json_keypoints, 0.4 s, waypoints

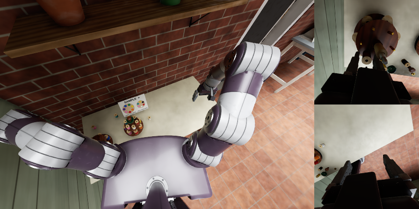R 385 -339 1132, 0 0 -100, 0 -100 0, 94. L 173 422 936, 0 0 -100, 35 -94 0, 41. Base. Camera 8 -6 1743, 51 -5 -86, -10 -100 0
{"right": {"points": [385.4, -339.1, 1251.9, 385.2, -282.2, 1131.9, 385.2, -396.2, 1131.9]}, "left": {"points": [172.5, 421.9, 1055.5, 183.6, 392.8, 935.7, 162.3, 450.2, 935.4]}, "base": [0.0, 0.0, 0.000]}

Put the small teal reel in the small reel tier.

{"right": {"points": [385.3, -339.3, 1251.9, 385.1, -282.3, 1131.9, 385.1, -396.3, 1131.9]}, "left": {"points": [172.4, 421.3, 1058.5, 183.6, 392.8, 938.5, 162.5, 449.7, 938.4]}, "base": [0.3, 0.0, 0.000]}
